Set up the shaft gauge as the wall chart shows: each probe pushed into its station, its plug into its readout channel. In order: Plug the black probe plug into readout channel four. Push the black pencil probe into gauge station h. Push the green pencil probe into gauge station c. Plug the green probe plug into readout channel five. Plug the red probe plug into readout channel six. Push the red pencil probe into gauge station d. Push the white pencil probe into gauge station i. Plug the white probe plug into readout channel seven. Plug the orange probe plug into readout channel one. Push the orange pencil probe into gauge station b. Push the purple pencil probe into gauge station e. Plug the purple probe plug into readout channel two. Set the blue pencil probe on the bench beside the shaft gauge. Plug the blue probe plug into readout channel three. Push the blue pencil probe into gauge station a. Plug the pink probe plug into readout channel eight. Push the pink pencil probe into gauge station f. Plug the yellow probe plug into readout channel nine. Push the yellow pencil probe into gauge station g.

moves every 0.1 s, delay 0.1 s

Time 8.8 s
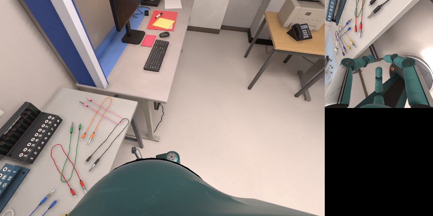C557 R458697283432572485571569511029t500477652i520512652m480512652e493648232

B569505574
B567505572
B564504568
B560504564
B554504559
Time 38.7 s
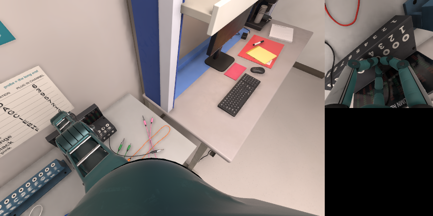C556 R391698328467594511411465528006t500489651i510506651m490506652e436602293

hold
hold
R501509500
hold
hold
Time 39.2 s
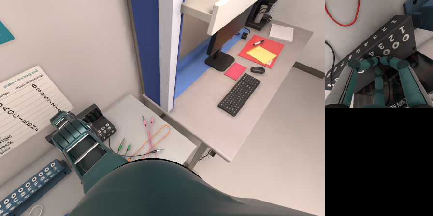C556 R391698328467594511411465528006t500489651i510506651m490506652e436600293

R501508500
hold
hold
hold
hold
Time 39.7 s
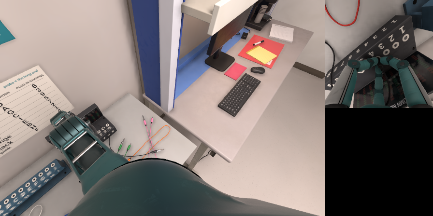C556 R391697328467594510411465528006t500489651i510506651m490506652e436599293

R501509500t500525483i469482473m533481471
Rt500512492i482490487m519489486
Rt500496500i500500499m499500498
Rt500491502i507504502m492505501
Rt500490502i508505502m491505501
Rt500489504i507504502m492505502
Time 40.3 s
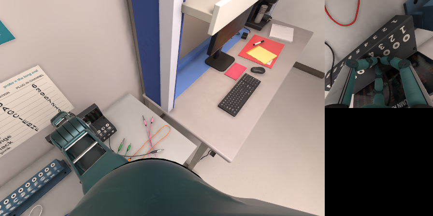C556 R392698327467594510411466529014t500487649i514508652m486508652e437600292

R501503499t500488505i503502501m497502501
R502502499t500487505i500500499
R502502499t500486505i499499499
R503503499t500487505m501499500
Rt500487505
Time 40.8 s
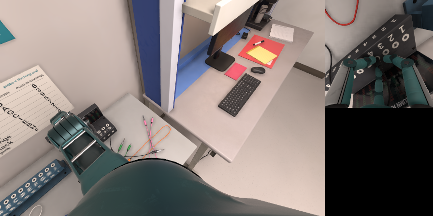C556 R391698327467594511411465528024t500482651i518510652m481511653e436598293

Rt500487505
hold
Rt500487504
R504505499t500487504
R505504498499500498500
R505502498498500497500
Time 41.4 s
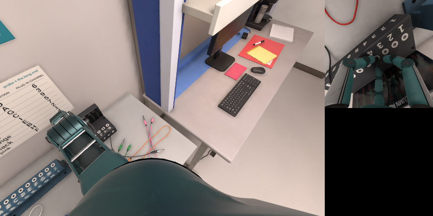C556 R391697327467594511411465528024t500480652i518510652m482510653e436598293

R505498498497500496500t500488504
R506495498497500496500
R505489499497500496500t500494502
R504482499496500496500t500503500
R503478499495500495500t500509497
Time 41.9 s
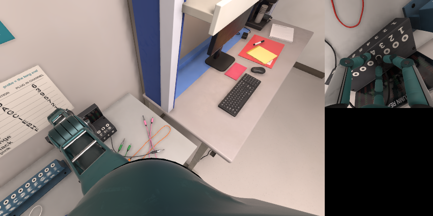C557 R394693326473596506409473530032t500468656i518510652m482510653e436596294

R503477499496500495500t500510497
R504477499496500495500
R503477499496500495500t500503499m500500499
R503480499496500496500
R503483499497500497500
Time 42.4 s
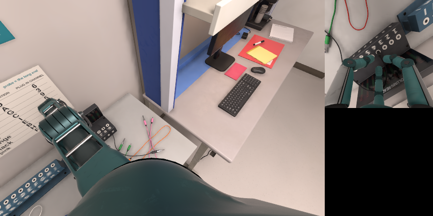C556 R395681326482598498407484532025t500479653i518510652m482510652e434589295

R502488500498500497500
R502493500m500500501
R501497499
hold
hold
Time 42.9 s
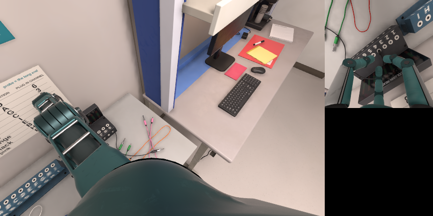C556 R396676325485599496406487532025t500479653i518510652m482510653e433587296

hold
hold
hold
hold
hold
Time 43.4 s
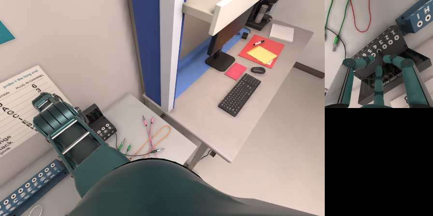C556 R396676325485599496406487532025t500479653i518510652m482510653e433587296

hold
hold
hold
hold
hold
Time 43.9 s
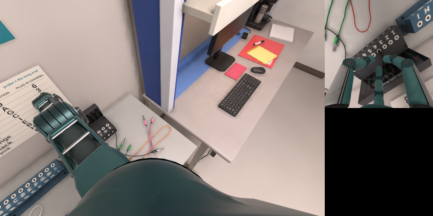C556 R396676325485599496406487532025t500479653i518510652m482510653e433587296

hold
R503500504500501500500
R511502516500504501500
R524505531501509501500
R538507545502513502500e530520520
R551508554503517503500e538523524
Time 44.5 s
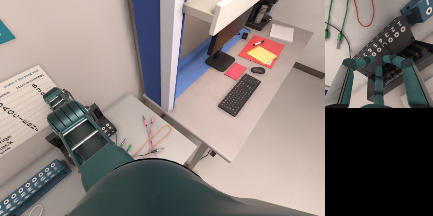C556 R406678338483599499411485543025t500479653i518510652m482510653e442593302

R563509556503519503500e546526523
R571509553504520502500
R573507545504519501500
R568505535504517501500
R558504525504515501500
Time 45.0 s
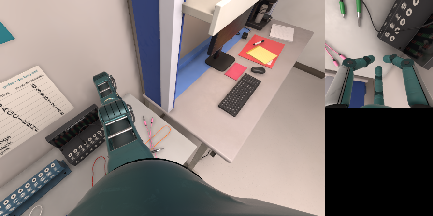C557 R442682364481597512432478570025t500479653i518510652m482510653e467605311

R542503515503511501500
R523502507501506500500
hold
R500500501
hold
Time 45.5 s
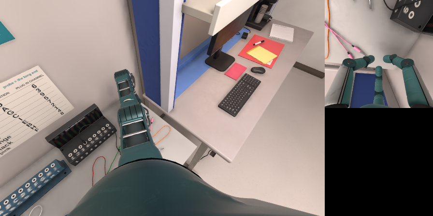C557 R454683369482597516440476576025t500479653i518510652m482510653e474609312

hold
R504496504503499500500t500498500i502501501m498501500
R509494507506497499500
R522505504507496497500t500498500i502501500
R533517499506495495500
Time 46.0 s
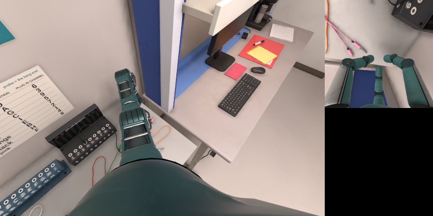C557 R459683371483596522437472572028t500477653i520511653m481511653e477615308

R541525493504494493500
R544526489503493491500
R545525485502493490500
R545523482501494490500
R545521479500494490500
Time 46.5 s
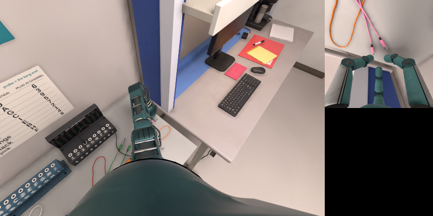C557 R480695366494597525425479563029t500477653i520512652m480511653e484626299

R545518478500493490500
R546513477499493489500
R547509477498493488500
R547505476496494488500
R546502475495495488500
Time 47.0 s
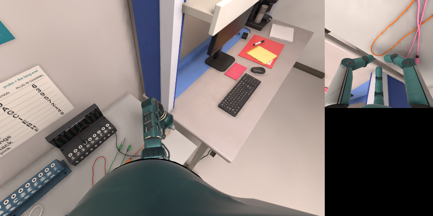C556 R509702352511597522415498552029t500477653i520512652m480511653e493638283

R545500473494496487500
R544499471493496487500
R542499468492497486500
R540500465491498486500
R537500464490499486500
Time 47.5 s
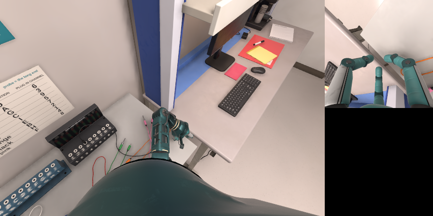C556 R533702335533594510414526544029t500477653i520512652m480511653e497644272

R536500463489499485500
R535501461488499485500
R533502460487500485500
R531502461487500485500
R529502461488500486500
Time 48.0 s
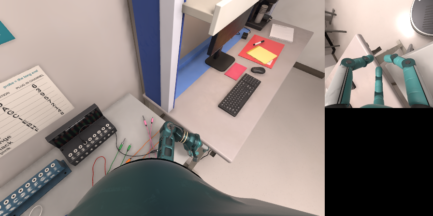C556 R553702313557581490425557534029t500477653i520512652m480511653e499646262

R525502465489500487500
R521502470490500489500
R516502476492500491500
R511502482493500493500
R507501488495501496500
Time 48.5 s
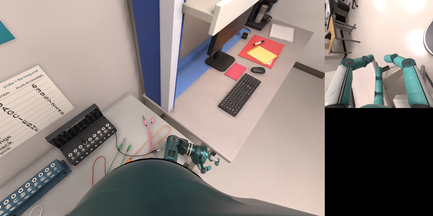C556 R564703298571567478437575522029t500477653i520512652m480511653e500647257

R504500493498501498500
R502500497499500499500
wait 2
R500500500
B500500501
B497500508
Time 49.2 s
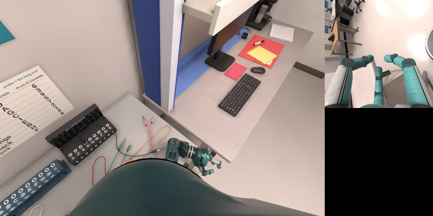C556 R565703296572565476439576520029t500477653i520512652m480511653e500647257

B491500520
B484500535
R499499498 B478499549
B473499560
B469498567
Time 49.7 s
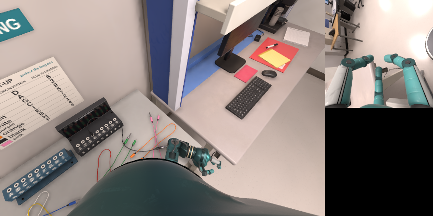C557 R565703296572565476439576520029t500477653i520512652m480511653e499647255

R500500500 B467498572
B467498573
B468498570
B470498566
B473498559
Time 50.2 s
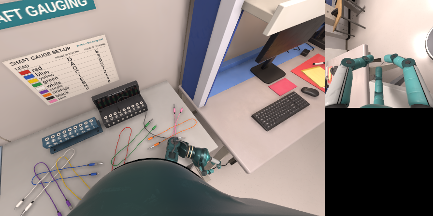C556 R565703296572565476439576521029t500477653i520512652m480511653e499647256

B478499548
B484499534
R501501501 B490499521
B498500510
R501500501 B510500510
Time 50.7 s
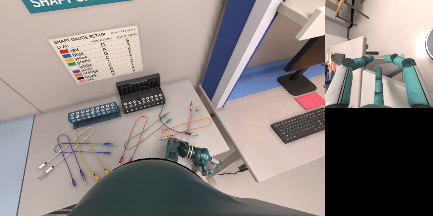C556 R565703296572565476439576521029t500477653i520512652m480511653e500647258

B525500522
R499501503 B539501538
B550502550
R498501505 B557502556
R498500503 B558503557
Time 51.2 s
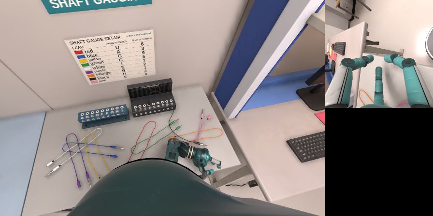C556 R565703296572565476438576521029t500477653i520512652m480511653e498647261

B553502554
B545502544
B533501533
B518500518
hold
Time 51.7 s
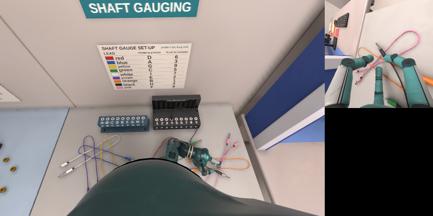C557 R565703295572564475439576520029t500477653i520512652m480511653e500647256

R502499496
hold
hold
hold
hold
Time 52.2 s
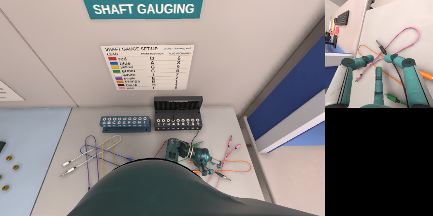C556 R565703296572565476439576521029t500477653i520512652m480511653e499647258

R500500500
R501500498
R501500497
R501500498500501500500
R501501499
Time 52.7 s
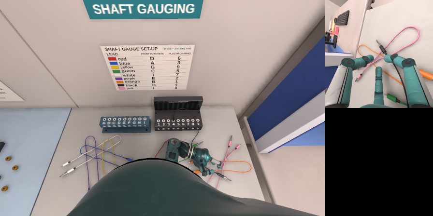C556 R565703296572565476439576521029t500477653i520512652m480511653e500647257

hold
R500500499500500499500
hold
hold
R501500499
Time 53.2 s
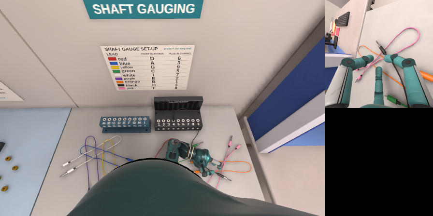C556 R566703295573564475439577521029t500477653i520512652m480511653e500647257

R500500500499501500500
hold
R500500501500500500500
hold
hold
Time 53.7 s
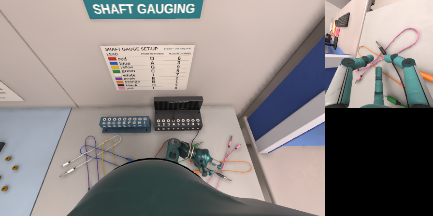C557 R566703295572564474440577521029t500477653i520512652m480511653e500647257

hold
hold
R508504495500503500500
R516508490500506500500
R519509488500507500500
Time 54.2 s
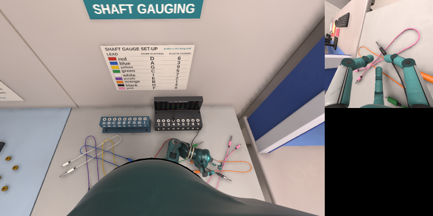C556 R568704293572564472440577523029t500477653i520512652m480511653e502647259

R519509488500507500500
R519508488500507500500
R518508489500506500500
R513510493500504500500
R507511496
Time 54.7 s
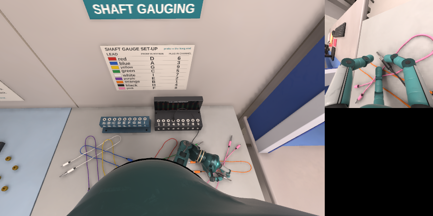C556 R578709287568564464443577530029t500477653i520512652m480511653e508644267

R502511499
R500509500
R496506501m499501500
R493505503m498501500
R491504504m497502500
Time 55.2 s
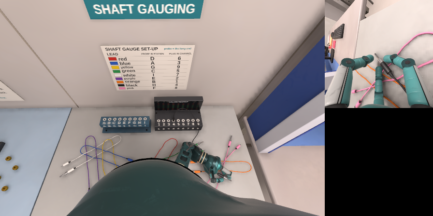C556 R579713287568563463444577531026t500477653i518510651m482510652e510642272

R491504504i503502502m496502501
R493504503m495503501
Ri504503502m495503502
Ri505503502m494503502
Ri506503502
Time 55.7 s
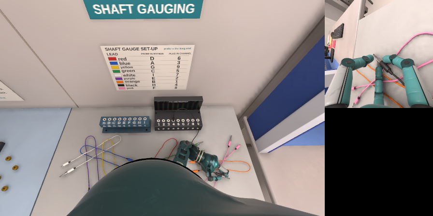C556 R576713288568563463444577531026t500477653i517510651m482510651e509642273

Rm494504503
Ri507504503m493504503
hold
Ri508504503m492504503
Ri508505503m492505503
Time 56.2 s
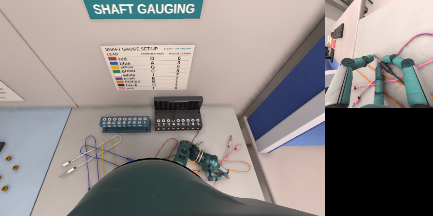C556 R576713289568563463444577531026t500477653i518510652m482510652e509642273

Ri509505503
Rm491505503
Ri510506503
Rm490506503
R498502499
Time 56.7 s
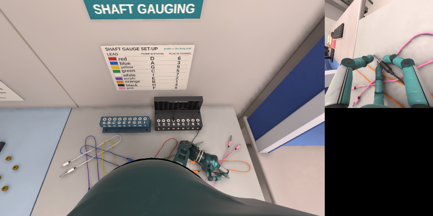C556 R576712289568563463444577531027t500477653i518510652m482510652e509642273

R499497499i511506503
R498494500500498501500i510506503m490506503
R495495502500495501500
R493497502500493500500i501501501
R493497502500492500500i494497498m499500500
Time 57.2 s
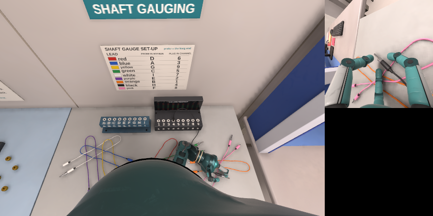C557 R574710289569565468442576527042t500477653i528516655m472516655e505645264

R495499502500493500500i492496498m502499500
R497504501m506497498
R499508500m507496498
R500509500m506497498
R500508499m504498499
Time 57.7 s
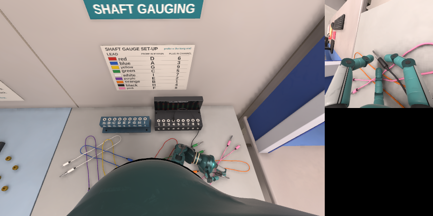C557 R573712290571564472440577524030t500477653i520512653m479512653e504646263

hold
Ri501501500m501499500
hold
hold
Ri503502501m499500500
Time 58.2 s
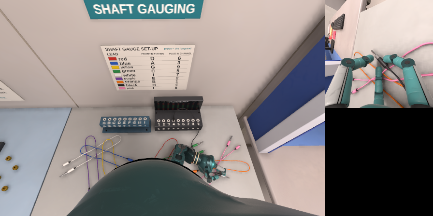C556 R573712290571564472440577524027t500477653i518511651m482511652e504646263

Rm499501501
Ri504502502
Rm498501501
hold
Ri505503502m497501501
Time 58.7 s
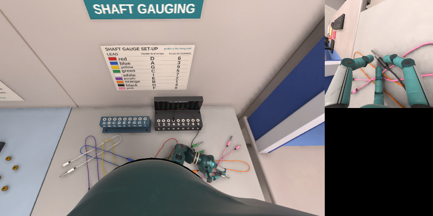C556 R573712290571564472440577524027t500477653i518511652m482511652e504646263

hold
Rm497502502
Ri506503503
Rm496502502
Ri507504503
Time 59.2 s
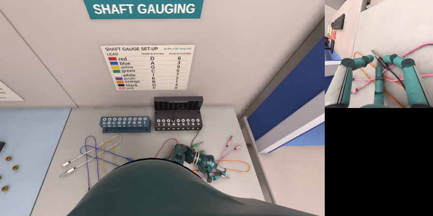C556 R573712290571564472440577524027t500477653i518511652m481511652e504646263

Rm495503502
hold
Ri508504503
hold
Ri509505503m494503502
hold
Rt500506500i498499502m503498501
Rt500511500i492495501m509495501
Rt500505500i497498500m503498500
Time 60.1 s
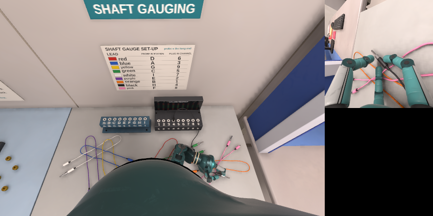C556 R573712290571564472440576524019t500482653i516509653m484509653e504646263

Rt500505498i493496497m507496497
R501503498t500510496i487492493m513492493
Rt500515493i481489489m519489489
hold
Rt500505497
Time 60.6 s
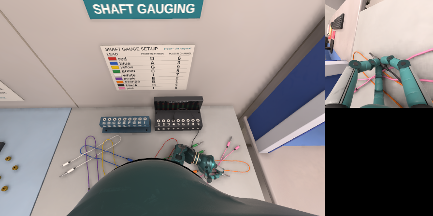C557 R573713290571565472440576524004t500496647i512507652m488507652e504646263

hold
hold
hold
hold
R500498498
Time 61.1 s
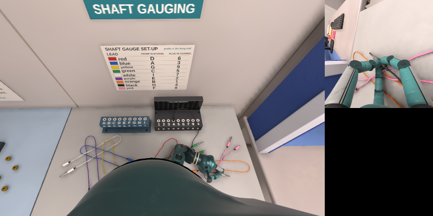C557 R573713290571565472440576524004t500496647i512507652m488507652e504646263

R500493498
R501489498
R500486499
R500483499
R500480500
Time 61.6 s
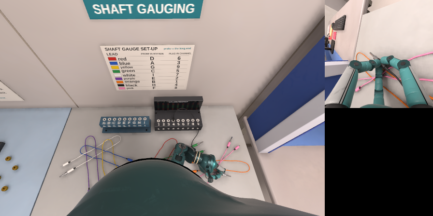C556 R573707289571565472440576524004t500496647i512507652m488507652e502647258

R500482500
R500486500
R500491500
R500494500
hold
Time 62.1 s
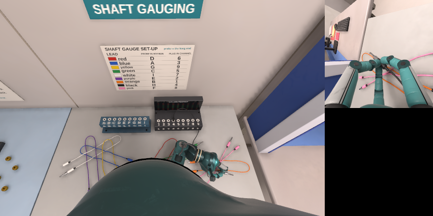C556 R573700289571565472440576524004t500496647i512507652m488507652e500648254

hold
hold
hold
R498491502503501500500
R495483504506502500500
R491487507511503501500
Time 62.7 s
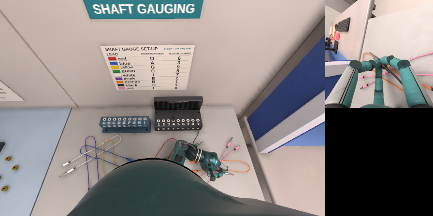C557 R572697290571565473440576527004t500496647i512507652m488507652e500648252

R487495510516505502500
R484499512518506503500
R482502513520507503500
R480503514521507504500
R479503515520508504500
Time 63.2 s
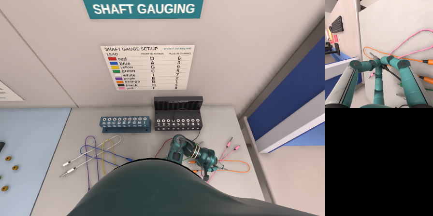C557 R564696296566575489441560555004t500496647i512507652m488507652e498648250

R478503515520508504500
R477502516520508505500
R477502516520508505500
R476501516520508505500
R476501515521507504500
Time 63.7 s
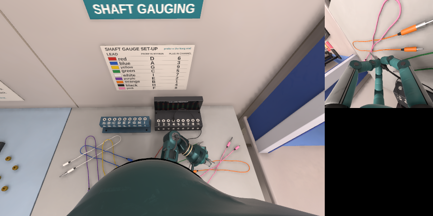C556 R551697305559580509448529581004t500496647i512507652m488507652e497648249

R475500515521507504500
R475499515520508504500
R475498516520508505500
R474499516520508505500
R474499516520509505500
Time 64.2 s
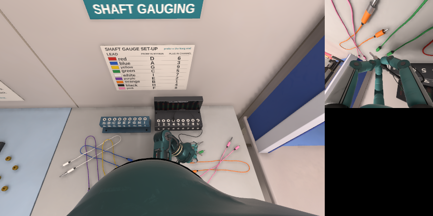C556 R537697315557576532460491591004t500496647i512507652m488507652e497648246

R472498516520510506500
R471497516519510507500
R469496515518510507500
R467496515517511507500
R464495515517512508500
